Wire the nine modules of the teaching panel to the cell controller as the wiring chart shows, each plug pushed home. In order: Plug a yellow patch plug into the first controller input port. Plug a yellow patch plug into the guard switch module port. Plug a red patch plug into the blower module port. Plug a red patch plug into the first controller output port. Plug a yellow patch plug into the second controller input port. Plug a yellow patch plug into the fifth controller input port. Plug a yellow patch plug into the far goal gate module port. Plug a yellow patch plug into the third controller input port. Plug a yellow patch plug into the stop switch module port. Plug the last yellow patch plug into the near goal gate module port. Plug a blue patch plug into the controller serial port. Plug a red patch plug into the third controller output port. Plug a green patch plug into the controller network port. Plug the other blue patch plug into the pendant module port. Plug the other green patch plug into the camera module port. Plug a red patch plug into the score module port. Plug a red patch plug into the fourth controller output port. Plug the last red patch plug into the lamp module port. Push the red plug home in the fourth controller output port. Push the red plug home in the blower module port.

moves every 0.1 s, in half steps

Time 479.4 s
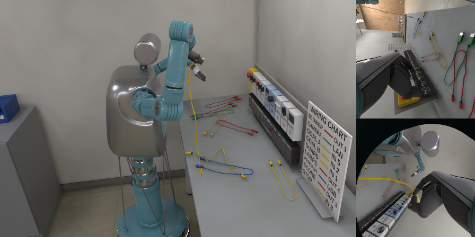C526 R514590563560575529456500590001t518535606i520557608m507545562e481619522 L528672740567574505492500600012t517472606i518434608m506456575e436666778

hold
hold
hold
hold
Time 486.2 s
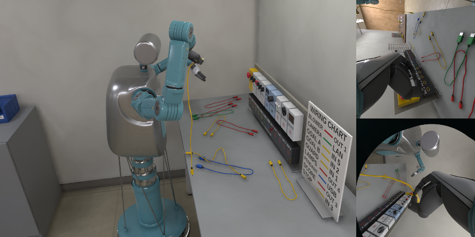C526 R514590563560575529456500590001t518535606i520556608m507545562e481619522 L528672740567574505492500600012t517472606i518434608m506456575e436666778

B503505500
B510516500
B519529500
B525539500
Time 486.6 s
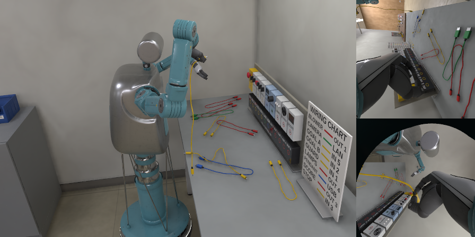C526 R519590571560574530456500590001t518535606i520556608m507545562e485619529 L533672749567574505492500600012t517472606i518434608m506456575e440666785

Rt503510496i502487490 B529545500
Rt502506499i501491493 B530547500
Rt501504499i501493495 B528544500
Rt500505498 B523537501
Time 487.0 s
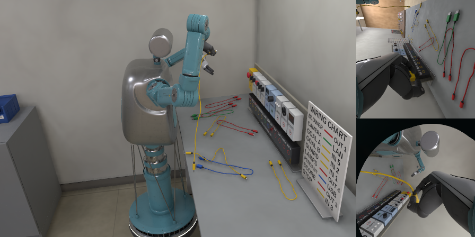C526 R530590593560575529456500590003t520533607i519556607m507545562e496619550 L545673771567574505492501600012t517472606i518434608m506456575e451666806

B517527501
B509515500
hold
hold
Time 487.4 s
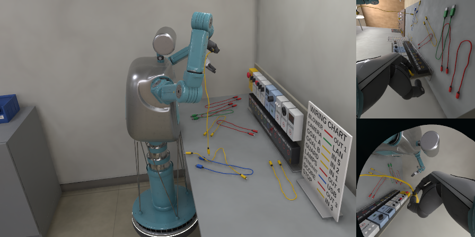C526 R533590599560575529456500590003t520533607i520556607m507545562e501619558 L547672777567574505492501600012t517472606i518434608m506456575e455666815

hold
hold
hold
hold
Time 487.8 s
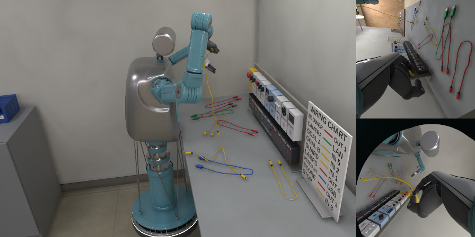C526 R533590599560575529456500590003t520533607i520556607m507545562e500619558 L547672777567574505492500600012t517472606i518434608m506456575e455666814

hold
hold
hold
hold
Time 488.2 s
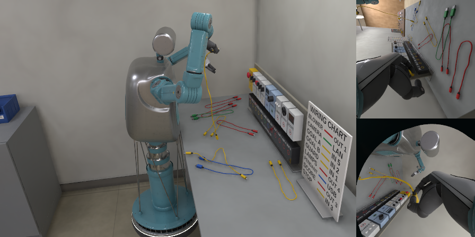C526 R533590599560575529456500590003t520533607i520556607m507545562e500619558 L547672777567574505492500600012t517472606i518434608m506456575e455666814

hold
hold
hold
Rt499507497
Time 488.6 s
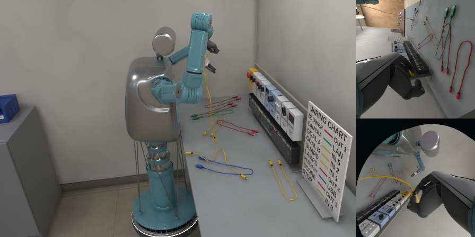C526 R533590599560575529456500590003t520533607i520556607m507545562e500619558 L547672777567574505492500600012t517472606i518434608m506456575e455666814

hold
hold
R510500512
R522502526
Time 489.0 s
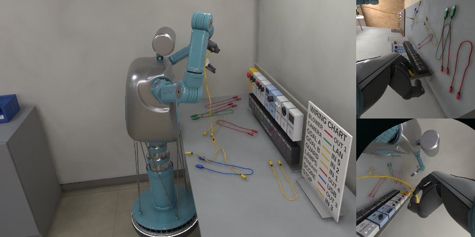C526 R534590600560575529456500590003t519533607i520556607m507545562e501619558 L547672776567574505492500600012t517472606i518434608m506456575e455666814

R536502546500502500500
R550502561501504499500
R558502572
R564504578500504500500
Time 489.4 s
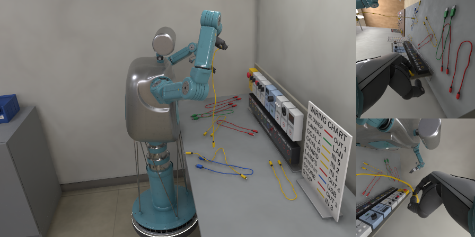C526 R545591614561574528458500591003t519533607i520556607m507545562e507618562 L547672776567574505492500600012t517472606i518434608m506456575e455666814

R566506582500504500500t500509496i501492495
R564512583500504500500t500511495i501490494e539492534
R557526582501506499500t501513494i502489493e527498523
R547542581501506499500t501514493i503488492
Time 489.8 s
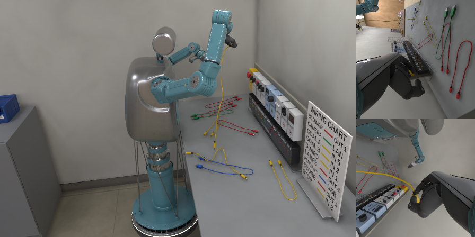C526 R559595631561575526461500592002t519534607i519556607m507545562e516616569 L547672777567574505492500600012t517472606i518434608m506456575e455666814

R533560576501506499500t501515492i503486491
R522572570501506499500
R514578566500506500500
R512580566500506500500i503486490
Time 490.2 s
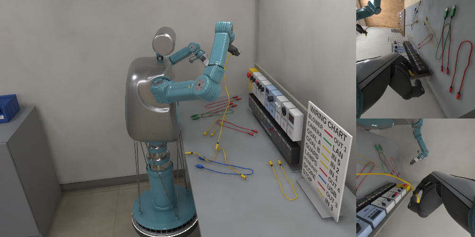C526 R564611647563575522466501594001t519534606i519557607m507545562e520622571 L547672776567574505492500600012t517472606i518434608m506456575e455666814

R507582568501506499500
R506582566503506500500e510522504
R506582566501506501500
R506582566500506500500
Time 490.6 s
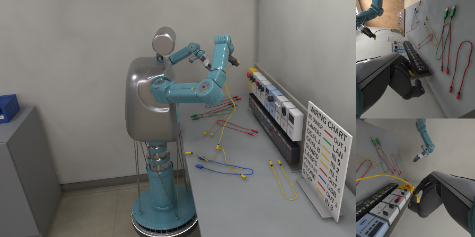C526 R565628661564574520470500595001t519535606i519557607m507545562e523627572 L547672776567574505492500600012t517472606i518434608m506456575e455666814

R504582568500506500500
R504582568500506500500
R506582566500506500500
R506582566501506499500
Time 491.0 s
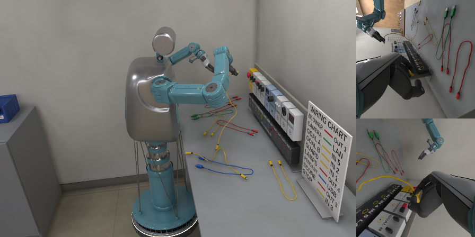C526 R567646675565574516475500597001t519535606i519557607m507545562e529632579 L547672777567574505492500600012t517472606i518434608m506456575e455666814

R506580566501506499500
R506580566500506500500e531526546
R506580566500506500500
R506582566500508500500
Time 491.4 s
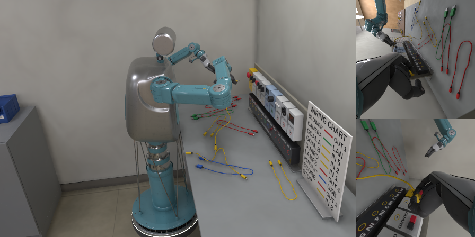C526 R568663690565574514479500598001t519535606i519557607m507545562e536639589 L547672777567574505492500600012t517472606i518434608m506456575e455666814

R506582566501508499500
R507582568501506499500
R507582568500506500500
R509582566500508500500
